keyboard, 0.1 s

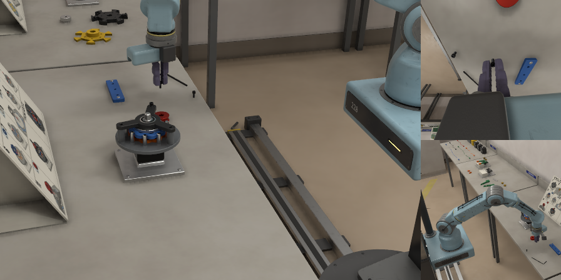R -96 681 1479, 0 100 0, -88 0 -48, 7. Base. Camera 743, 1 49 87, 100 -2 0

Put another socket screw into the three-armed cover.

> a5 r6 s15 q2 x2
